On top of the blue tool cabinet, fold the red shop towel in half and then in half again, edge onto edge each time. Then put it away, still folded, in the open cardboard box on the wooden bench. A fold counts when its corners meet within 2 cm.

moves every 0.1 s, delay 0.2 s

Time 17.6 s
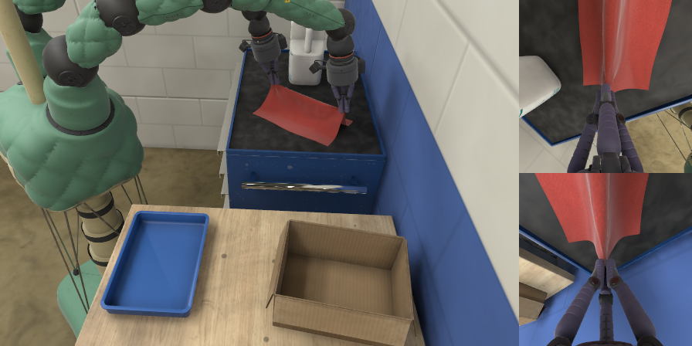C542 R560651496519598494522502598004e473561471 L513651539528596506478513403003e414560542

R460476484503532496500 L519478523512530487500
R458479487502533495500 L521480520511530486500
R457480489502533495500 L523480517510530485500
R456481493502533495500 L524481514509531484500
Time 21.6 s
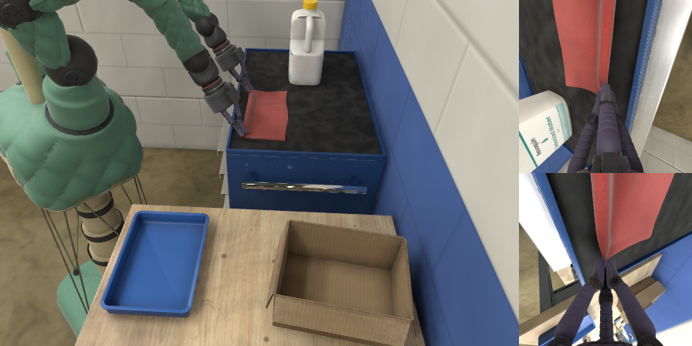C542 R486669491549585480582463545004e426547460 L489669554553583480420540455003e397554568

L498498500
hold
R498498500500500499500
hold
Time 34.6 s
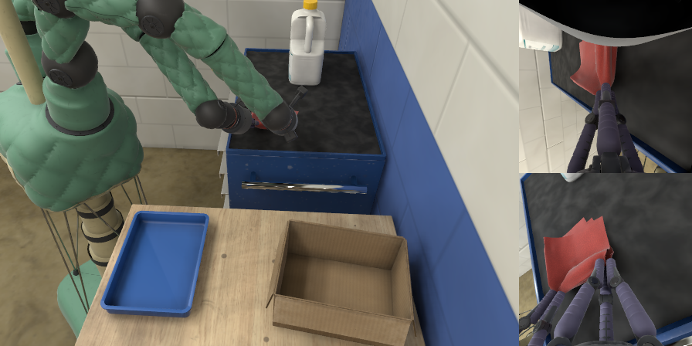C542 R520668499518564575598491484005e450564446 L495668501541560569543554428005e411576495

hold
hold
R498497499 L498498499
R498494493 L497494494
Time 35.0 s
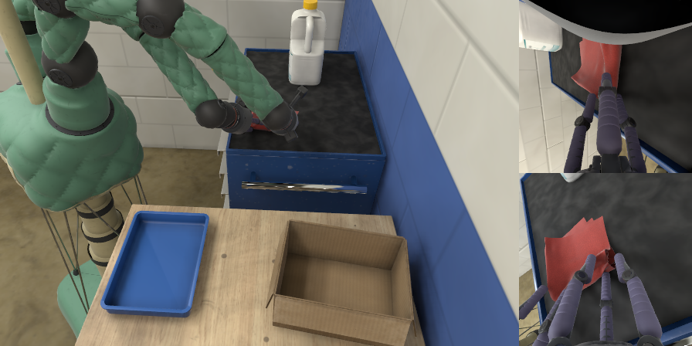C542 R520668500518564575598491484034e450564446 L495668501541560569543554428037e411576495

R498488487499500500500 L495489488499500500500
R501479484493500500500 L493479485493500500500
R505470486486500500500 L491470487486500501500
R509467498478500502500 L491466500478501502500
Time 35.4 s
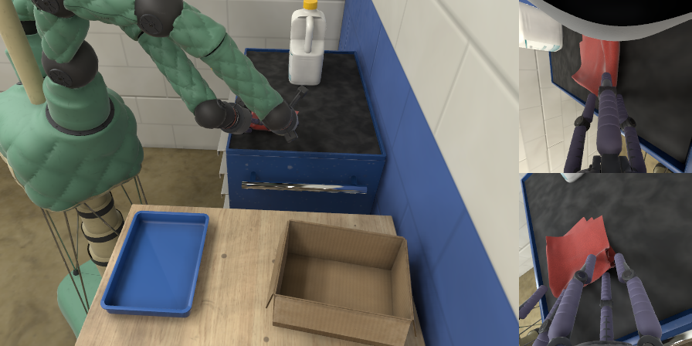C542 R520666497518564575598491484033e449564446 L494666499541560569543554428038e411575494

R511468511472500503500e505458516 L493468513472501503500
R512473521471503505500e513463522 L496474525471506507500
R512481529475508509500e518475526 L500482533475515513500
R510489533481513512500e520489528 L504491539480524518500
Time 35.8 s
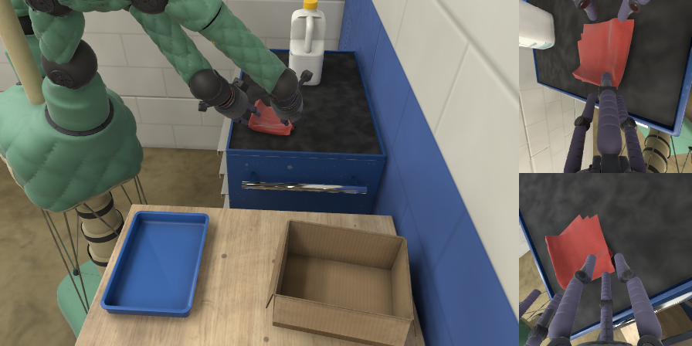C542 R523657497516580558599490486033e447553447 L492657499540575553541537417038e407561500

R507496536485516513500 L506497543483528519500
R505500538486516513500 L508501546485528519500
R504502539487516513500 L509503547487528518500
R504503538488515513500 L509504547488527517500
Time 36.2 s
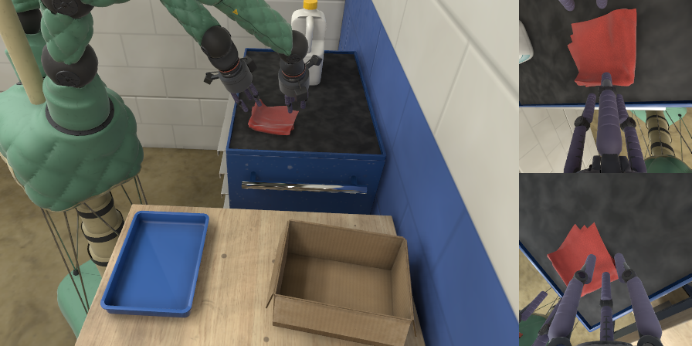C542 R526654507510592538597499475033e453547456 L493655511533591525514522403038e406549519

R503503534490514512500 L507504541489525515500
R502502528491511510500 L506503533491521512500
R500501518494508506500 L503501520493514508500
L500500510
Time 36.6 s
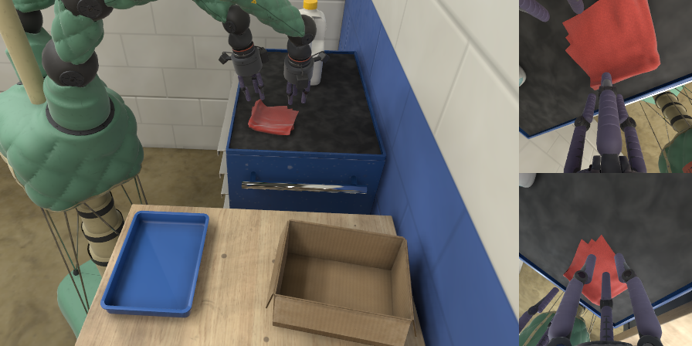C542 R528656518503597526592507462033e459551466 L496656524521597508487510401038e410551536

hold
L498498501
hold
hold
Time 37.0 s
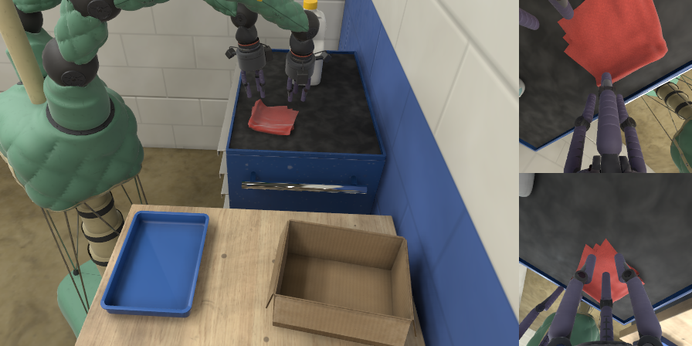C542 R528656522499598521589510455033e462554471 L497657529515599499475503403038e411555541

hold
hold
L500506502501500501500
R498498500 L501515505502500502500
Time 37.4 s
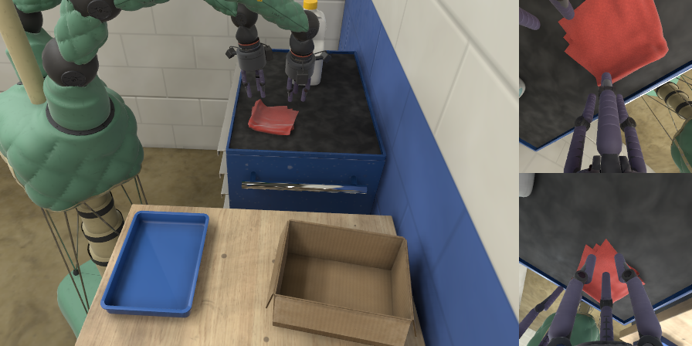C542 R528656522499598521589510455033e462554471 L498657529515599499475503403038e412555541

L503523508502500504500
L504526509502500504500
L504522508501500503500
L502517505501500502500
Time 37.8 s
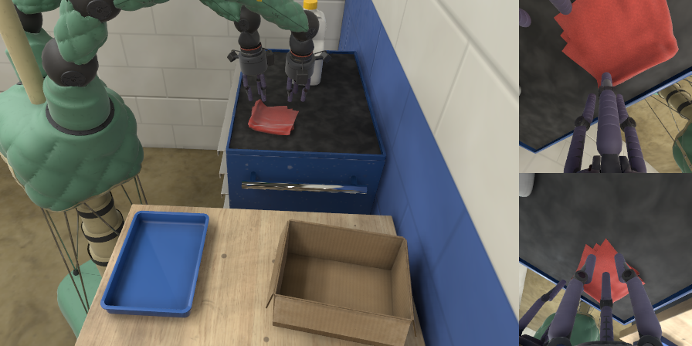C542 R528656522499598521589510455033e462554471 L499662530512599501474504403038e414559541

L500509503
L499504501
hold
R499498500
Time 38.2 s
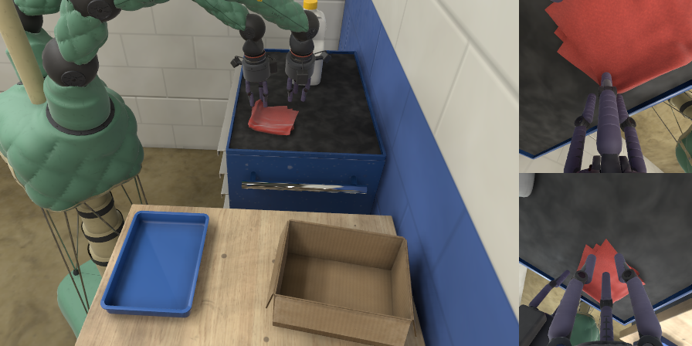C542 R528656522499598521589510455033e462554471 L500668532509600502474504403038e417565540

hold
hold
L498498500500500500463
hold
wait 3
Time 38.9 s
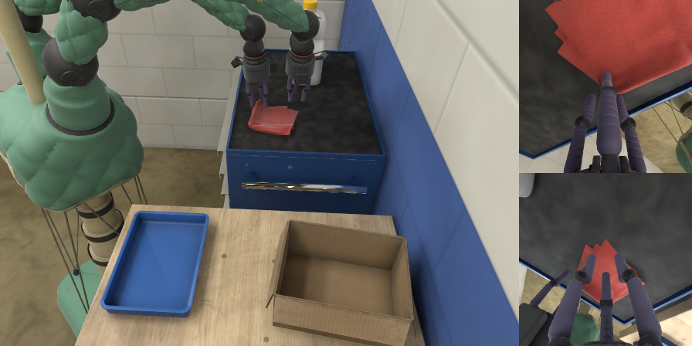C542 R529656522499598521589510455033e462554471 L500668532509600502474504403038e417566540

hold
hold
hold
hold
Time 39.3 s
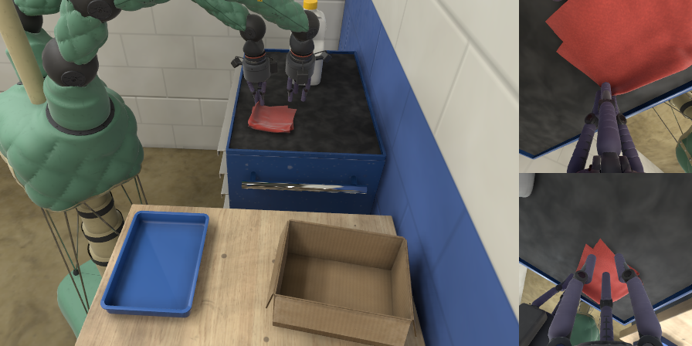C542 R529656522499598521589510455033e462554471 L500668532509600502474504403005e417566540

hold
R496499502 L496499500500498497500
R493500505500499500500 L494498500500496495500
R489502510500498500500 L490498501500493491500
R486504514 L487497502501490488500
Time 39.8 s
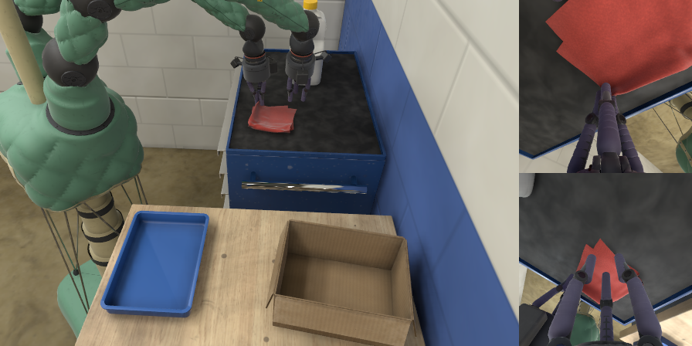C542 R529656523499598521589510455033e462554471 L500668532509600502475504403005e417566541

R483506518500497500500 L484497502502487485500
R480507520 L482497501503485484500
R476508522500498500500 L481498500503484483500e485478499
R473509523 L480500500502484483500
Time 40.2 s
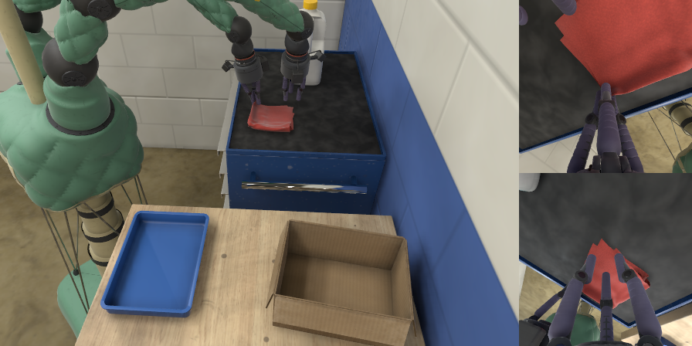C542 R525658526499598521590510457033e461554473 L497668533520598505485508401005e412558542

R473509523 L482501499501486484500
R475508520 L484502499501488486500
R479506516 L487501499501490489500
R484504511 L490500499501492491500
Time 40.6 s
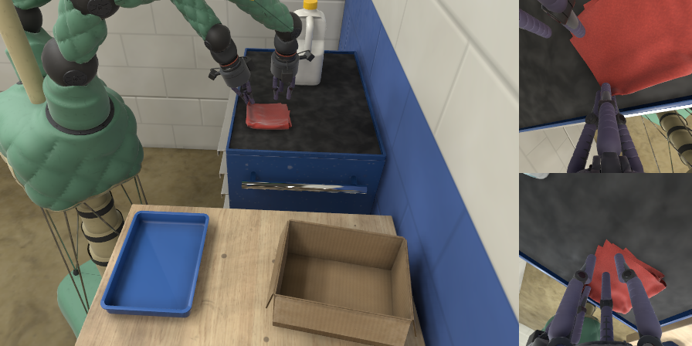C542 R518661533498598521590510458033e460554476 L491668533536592513503512401005e407552542

L494499499
R494500503
L498499500
hold
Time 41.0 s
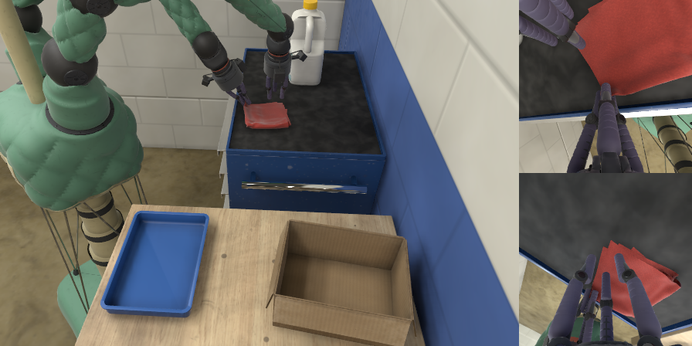C542 R513664538498598521590510458033e458554478 L488669533545588518514512402005e403552540

hold
hold
L498493500500498499500
L497488499500496499500
L494485498501493498500
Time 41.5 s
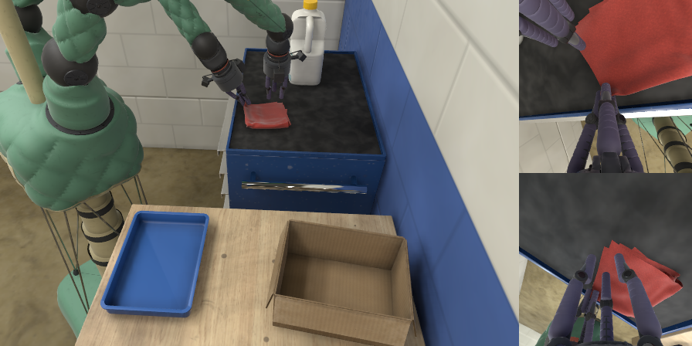C542 R512664538498598521590510458033e458554478 L488669533545587518515512402005e403552540

L490485498502491497500
L487489498502489496500
L484493497503488496500
L485496498502488497500
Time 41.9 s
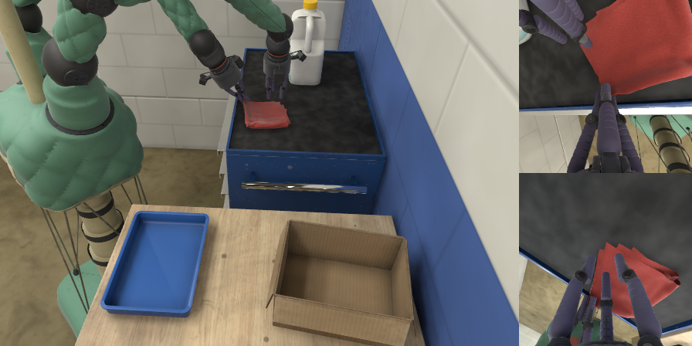C542 R512664538498598521590511458033e458554478 L487666532546586522522513403005e401550539

L486498498502490497500
hold
hold
hold
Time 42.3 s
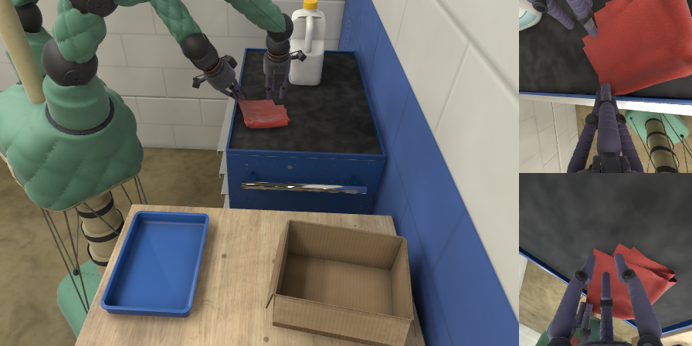C542 R512664538498598521590511458033e458554478 L483665532546584529534514407005e399549535

L498498500500499500500
hold
hold
hold
L498499500500500500524
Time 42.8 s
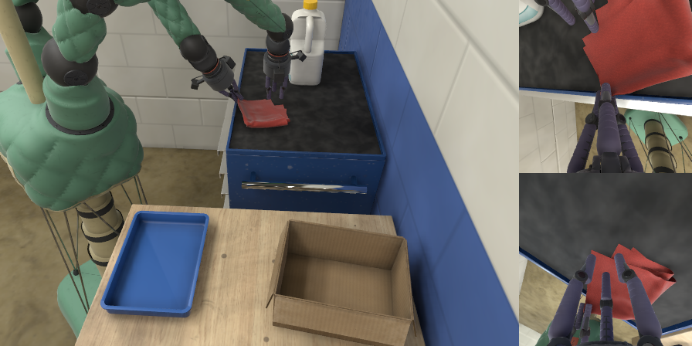C542 R512664538498598521590510458033e458554478 L482665532545584531536514408005e399549534

hold
hold
hold
L499498500
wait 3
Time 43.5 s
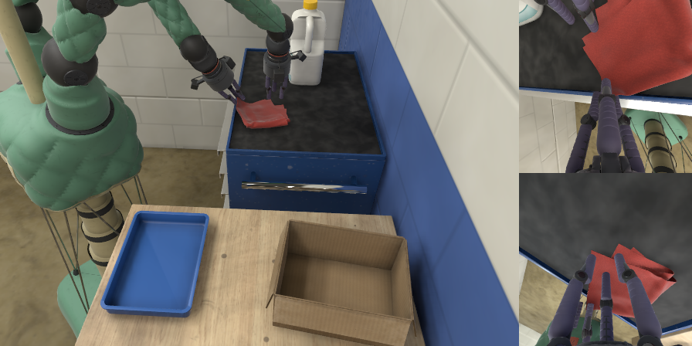C542 R512664538498598521590510458033e458554478 L482665532545584531536514408027e399549534

L498498500
L496498500498500502500
L493498499497500505500
L490497498495500509500
L489497498493500512500
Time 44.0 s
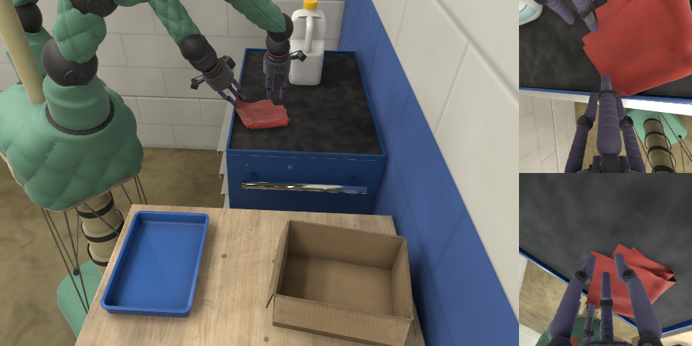C542 R512664538498598521590510458033e458554478 L482665532544584530536514408029e399549534

L489496499492499514500
L491496499491499514500
L492495500491499514500
L492494500491500514500
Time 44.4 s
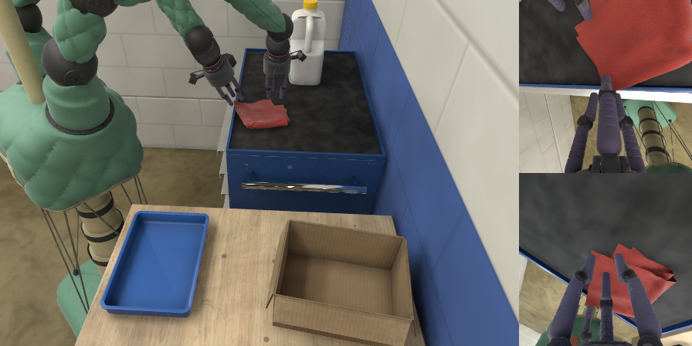C542 R512664538498598521590510458033e458554478 L479664531533591524535512407029e400546536

L493494500492500513500
L494495499493500511500
L496496499495500507500
L497497499
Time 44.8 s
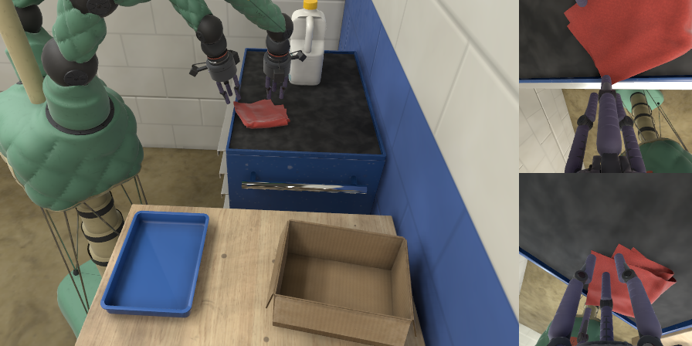C542 R512664538498598521590510458033e458554478 L477663531519597516534509406029e402545539

hold
hold
hold
L500500501499501498493
